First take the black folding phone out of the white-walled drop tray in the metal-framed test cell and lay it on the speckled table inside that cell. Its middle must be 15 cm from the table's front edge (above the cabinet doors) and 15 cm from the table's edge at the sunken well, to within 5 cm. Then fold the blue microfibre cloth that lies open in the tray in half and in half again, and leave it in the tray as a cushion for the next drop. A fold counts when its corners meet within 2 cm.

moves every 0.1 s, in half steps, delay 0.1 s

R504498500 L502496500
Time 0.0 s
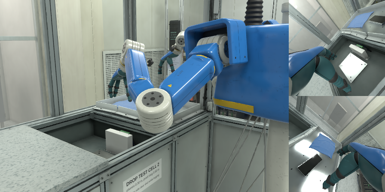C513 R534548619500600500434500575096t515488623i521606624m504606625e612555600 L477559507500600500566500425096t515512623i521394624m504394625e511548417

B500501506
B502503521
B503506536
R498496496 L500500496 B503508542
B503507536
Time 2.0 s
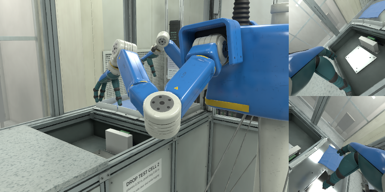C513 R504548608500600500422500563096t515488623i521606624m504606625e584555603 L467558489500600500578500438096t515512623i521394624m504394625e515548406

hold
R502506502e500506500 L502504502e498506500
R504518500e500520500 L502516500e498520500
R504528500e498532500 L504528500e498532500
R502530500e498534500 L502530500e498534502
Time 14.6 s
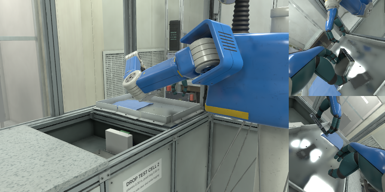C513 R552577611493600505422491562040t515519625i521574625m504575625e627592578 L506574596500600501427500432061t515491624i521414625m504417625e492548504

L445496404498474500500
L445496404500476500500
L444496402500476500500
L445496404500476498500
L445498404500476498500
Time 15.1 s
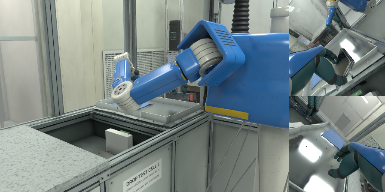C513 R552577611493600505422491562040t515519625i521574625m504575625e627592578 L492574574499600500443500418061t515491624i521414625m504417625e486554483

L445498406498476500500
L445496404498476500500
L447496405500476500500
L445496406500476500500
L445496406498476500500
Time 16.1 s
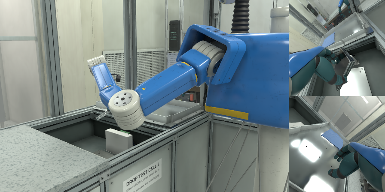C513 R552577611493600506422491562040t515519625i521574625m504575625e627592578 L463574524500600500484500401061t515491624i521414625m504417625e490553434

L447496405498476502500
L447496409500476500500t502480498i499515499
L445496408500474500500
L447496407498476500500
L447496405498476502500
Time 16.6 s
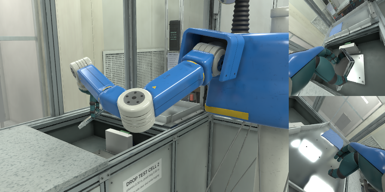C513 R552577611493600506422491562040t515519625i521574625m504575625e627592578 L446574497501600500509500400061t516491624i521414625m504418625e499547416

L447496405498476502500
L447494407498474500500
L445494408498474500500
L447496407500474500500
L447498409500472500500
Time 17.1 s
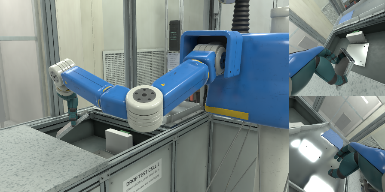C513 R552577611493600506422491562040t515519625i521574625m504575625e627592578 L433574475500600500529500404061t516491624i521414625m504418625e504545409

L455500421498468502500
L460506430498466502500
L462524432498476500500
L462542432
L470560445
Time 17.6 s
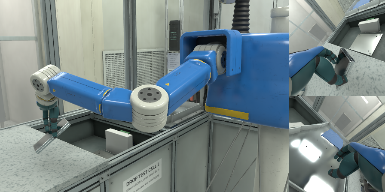C513 R552577611493600506422491562040t515519625i521574625m504575625e627592578 L419580452501600500551499414061t516491624i521414625m504418625e506544407

L482570466
L492562483
L499548494
L504534500
L504526502t498505501i501497501m500500501
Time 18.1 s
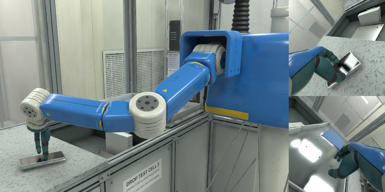C513 R552577611493600506422491562040t515519625i521574625m504575625e627592578 L416596447501600500551499414034t517474623i520428624m504423624e506550410

L502514500
Li500492501
L500498502500500500500i500491501m500499501
L500498502i500491501
hold
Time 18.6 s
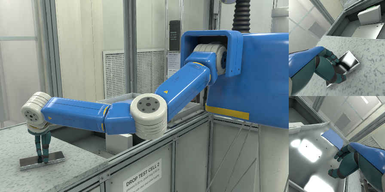C513 R552577611493600506422491562040t515519625i521574625m504575625e627592578 L416596447500600500551500414049t515485625i521421626m504421625e506551411

Li500496500m500499500
Li500498500
L504494500
L502476500
L502454504i500502500
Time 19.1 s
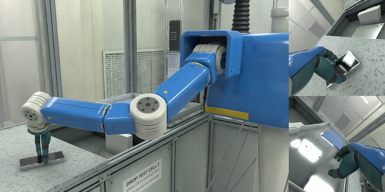C513 R552577611494600506422491562040t515519625i521574625m504575625e627592578 L416596447500600500551500414052t515485625i521417626m504420625e506551411

L507430511i500503500
L516420520
L522428532
L522448534
L514472520
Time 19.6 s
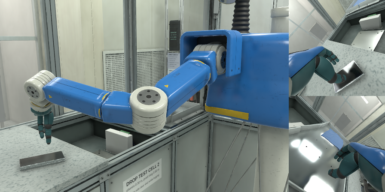C513 R552577611493600506422491562040t515519625i521574625m504575625e627592578 L419580452500600500551500414051t515486625i521420626m504420625e506545407

hold
hold
hold
hold
L504496502
L504496504
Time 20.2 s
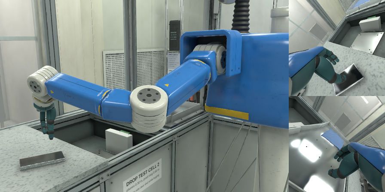C513 R552577611494600506422491562040t515519625i521574625m504575625e627592578 L420578454500600500551500414051t515486625i521420626m504420625e506544407

L504496504
hold
hold
hold
Re491504489
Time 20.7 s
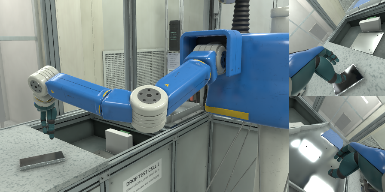C513 R552577611494600506422491562040t515519625i521574625m504575625e627592578 L420578454500600500551500414051t515486625i521420626m504420625e506544407

Re477508472
Re467510461
Re475508471
hold
hold
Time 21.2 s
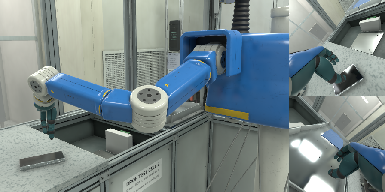C513 R552577610493600505422491562040t515519625i521574625m504575625e622594572 L420578454500600500551500414051t515486625i521420626m504420625e506544407

hold
L517494540t500495500i500506500m500505500
L531494579
L542496600t501496499i500503499m500501499
L544494602t501488498i500508498m500504499
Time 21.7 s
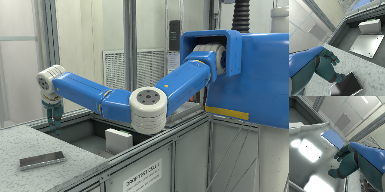C513 R552577611494600506422491562040t515519625i521574625m504575625e622594572 L424578465500600500551500414042t515482625i521425626m504424625e506545408

L542494606t500499500i500501500m500501500
L542494604502502500500
L542494604i500497501
L542494604t500503500
L542494606
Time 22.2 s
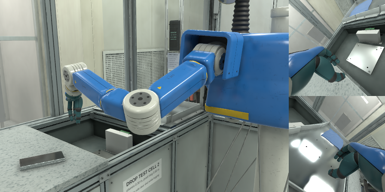C513 R552577611494600506422491562040t515519625i521574625m504575625e622594572 L435577495500600500551500414039t515480624i521426626m504425625e500549415

L544494606502502502500
L542494604
L542496604
L542494604
L542494604
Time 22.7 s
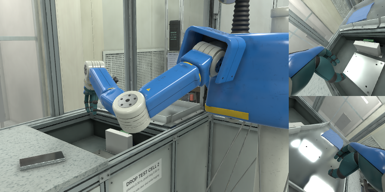C513 R552577611494600506422491562040t515519625i521574625m504575625e622594572 L446577522500600500550500413040t515481624i521426626m504425625e492553430

L542494604
L542494604
L542494604502502502500
R498498504 L544496604
R479500527500498500500e496488537 L542496604
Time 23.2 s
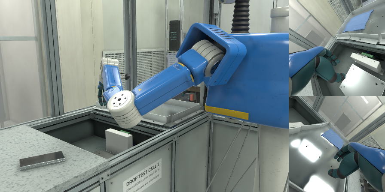C513 R552577611494600506422491562040t515519625i521574625m504575625e622594572 L455576547500600501549501413040t515481624i521426626m504425625e487556448

R456502553498496498500e485478562 L542494604
R441504569498494498500 L542494604
R436504574498494498500 L542496604
R436502574498494498500 L540496602502500502500
R434502574 L542494602
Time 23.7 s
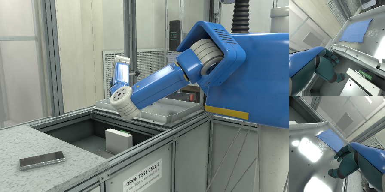C513 R539579626496600503420495559040t515519625i521574625m504575625e616589584 L466576575500600501549501413040t515481624i521426626m504425625e486557473

R436502574500494500500 L542496602502502502500
R436504574500494498500 L540502602
R434508572498494498500 L538510602
R432514570 L536518603
R433518564500496500500 L533526599
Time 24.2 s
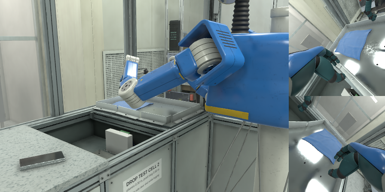C513 R521581645498600501417498555040t515519625i521574625m504575625e603579596 L476578603499600501548502413040t515481624i521426626m504425625e492553498

R436520556 L531532591
R445518545502500502500 L523532576
R457518533 L517528558
R466514522 L513522543
R476510515 L509514529
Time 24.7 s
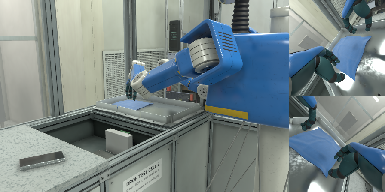C513 R506587659498600501416498555040t515519625i521574625m504575625e591568602 L483587625499600501548502412040t515481624i521426626m504425625e504547520

R487502506 L504506514
hold
R500496496
L500496496
hold
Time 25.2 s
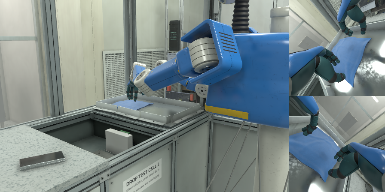C513 R504588660498600501416497555040t515519625i521574625m504575625e590567602 L483588627499600502548502413040t515481624i521426626m504425625e506546522

R502500498 L502500498
R502516498 L502516496
R502534498500498500500 L499534492
R500542498 L497542492
R500538498 L499540494502498500500
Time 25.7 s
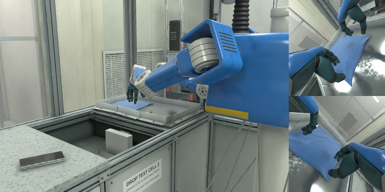C513 R504593661498600501416498554040t515519625i521574625m504575625e590568602 L483593627499600502548502413040t515481624i521426626m504425625e507548521

R500530498 L502532496
R502522498 L502524496
R502516498 L500516496
R502512498 L500512496
R500506498 L500506496
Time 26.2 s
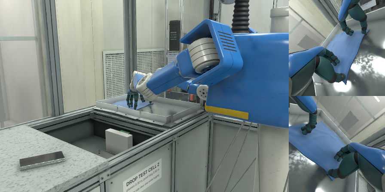C513 R504601661498600501416497554040t515519625i521574625m504575625e591570600 L483601626499600503549503413040t515481624i521426626m504425625e509551521

hold
hold
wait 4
L499498494
Lt500499500
hold
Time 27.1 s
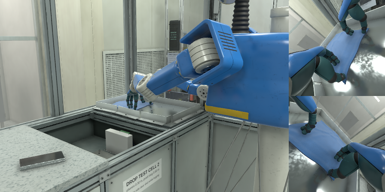C513 R504602661498600501416497554040t515519625i521574625m504575625e591570600 L482602626499600503549503413040t515481624i521426626m504425625e509551520

hold
Rt500506500i500495500m500495500 Lt500495500i500506500m500505500
L500500496
Rt500505500i500495500m500495500 L500502496i500506500m500505500
Rt500505500i500495500m500495500 L500506496t500496500i500507500m500505500
Rt500504500i500495500m500495500 L502506498i500507499m500505500
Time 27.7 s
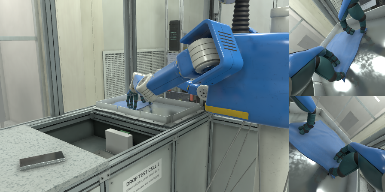C513 R504602661498600501416497554029t515525625i521569625m504569625e591570600 L482602626499600503549503413030t515476624i521432626m504431625e509551520

Rt500505500i500495500m500495500 Lt500496500i500507499m500505500
Rt500505500i500495500m500495500 L500506498t500496500i500506500m500505500
Rt500505500i500495500m500495500 Lt500496500m500505500
Rt499505500i500494500m500495500 Lt500496500i500505500m500505500
R500498498t499505500i500494500m500495500 Lt500495500i500506500m500505500
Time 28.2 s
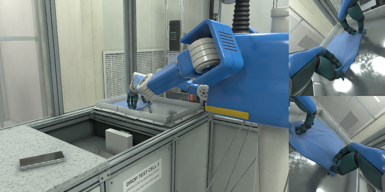C513 R504601661498600501416497554014t516532625i521561626m504561625e591570600 L483602626499600503549503413016t515471624i521441626m504439625e509551521

R500502498t500505500i500494500m500495500 Lt501495500i500506500m500505500
R500506498t500505500i500494500m500495500 L500508496t501495500i500507499m500505500
R500506498t500506500i500494500m500495500 Lt500495500i500507499m500505500
R500506498t500506500i500493499m500495500 L500506496t500495500i500506498m500505500
R500508500t500507499i500493498m500495500 Lt500494500m500505500
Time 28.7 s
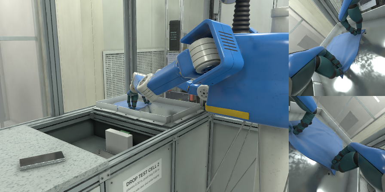C513 R504602660497600501416497554000t515539625i521553626m504553626e591571600 L483602626499600503549503413003t515466625i521449626m504447625e509551521

Rt500507499m500494500 Lt500499500i500502500m500505500
R500508500t501507498m500498499 L498508498t500497499m500501499
Rt502520492i498488495m500494496 Lt501485495i499510496m500505497
R500510500t504532485i497480491m501490494 Lt503472489i498517492m501508495
Rt505534482i497477488m501489494 Lt505463482i497523488m501512493
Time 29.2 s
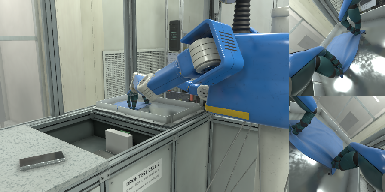C513 R504602660497600502416497554000t513544624i520549625m504549625e591570600 L483602626499600503549503413000t515465625i522450625m504450625e509551521

Lt505464483m501511494
Rm500490494
hold
hold
L500508498
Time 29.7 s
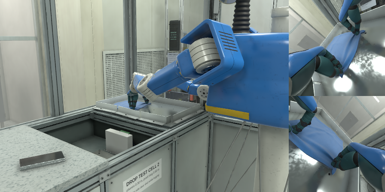C513 R504603660497600502416497554000t512547623i521544624m502549624e591571600 L483602626499600503549503413000t515464625i521450626m507450625e509551521

R504498498 L502502496
R509482495 L507488493498500500500
R513468492t507530484 L511474491
R513460490 L513466490
R511466491i497482490 L511470491
L507482493
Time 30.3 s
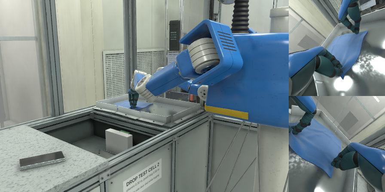C513 R506598660498600501416497554000t512548623i521544624m502549624e593571600 L484598625499600502549502413000t515464625i521450626m507450625e507552519

R502494498500500498500t503495502i500504502m502502501
Ri500506502
hold
R500496496t504512495i499493496m501495497
Ri499492497
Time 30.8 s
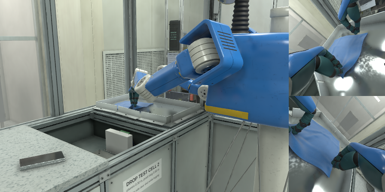C513 R507596659498600501416498554000t512545624i521549625m504551626e593571600 L485597624499600502549502413000t515464625i521450626m507450625e507552518

Rt503510496i500494498m500496498
Rt503505498i500497499m500497499
Rt502498500i500502500m500499500
Ri500502501
Rt501499500
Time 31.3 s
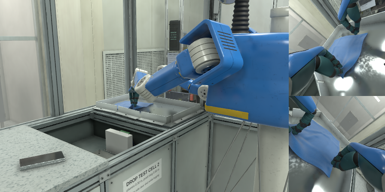C513 R507596659498600501416498554000t512545623i522549625m503551626e593571600 L485596624499600502549502413000t515464625i521450626m507450625e507552518

Rt501495500i501505501m500504500
Rt501484501i502515502m499512501
Rt501476501i501523501m500520501
Rt500479500i500520500m501519500
Rt500487500i499512499
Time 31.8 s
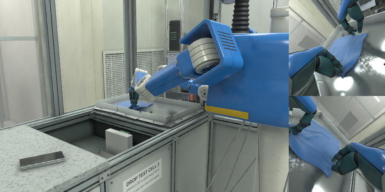C513 R507596659498600501416498554018t514531624i524564627m503563626e593571600 L485596624499600502549502413000t515464625i521450626m507450625e507552518

Rt501495500i498504499
hold
Rt501500500
hold
Rt501501500
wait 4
R495496494500496500500
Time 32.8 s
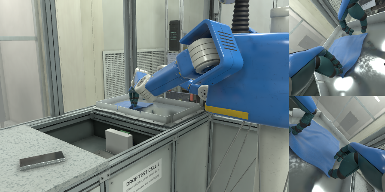C513 R507596659498600501416498554041t515519624i522575626m504575626e593571600 L485596624499600502549502413000t515464625i521450626m507450625e507552518

R491498493500492500500
R485500492502490502500
R485504490502490502500
R487510491500492500500
R493516495500496500500
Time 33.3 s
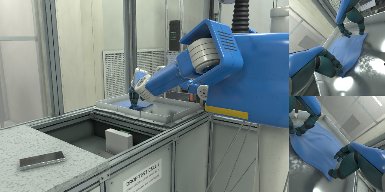C513 R503598658498600501412497547041t515519624i522575626m504575626e592570601 L485596624499600502549502413000t515464625i521450626m507450625e507552518

R498518496
R502516496
R502508498
hold
hold
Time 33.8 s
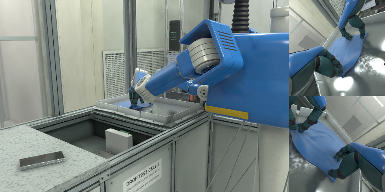C513 R503602658498600501412497547041t515519624i522575626m504575626e592571600 L485596624499600502549502413000t515464625i521450626m507450625e507552518

Rt500503500i500495499m500495499
R500498496t500504500i500493499m500494499
R500500498m500494500
R500504498t500503500i500496500m500495500
Rt500503500i500496500m500495500
R502504496t500503500m500495500
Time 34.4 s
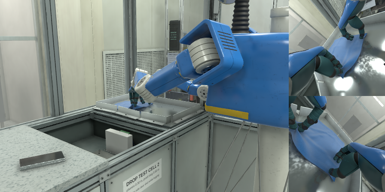C513 R503602658498600501412497547030t515523624i522568625m504568625e592571600 L485596624499600502549503413000t515464625i521450626m507450625e507552518

R502506498t500504500i500496500m500495500
Rt500504500i500496500m500495500
Rt500504500m500495500
R500506498t500504500i500496500m500495500
Rt500504500i500496500m500495500
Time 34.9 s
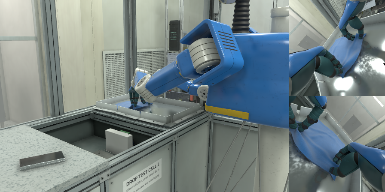C513 R503602657498600502412497547018t515527624i522562625m504559625e592571600 L485596624499600502549503413000t515464625i521450626m507450625e507552519

Rt500504500i500496500m500495500
Rt500504500i500496500m500495500
Rt500504500i500496500m500495500
R502508498t500505500i500496500m500494500
Rt500505500i500496500m500494500
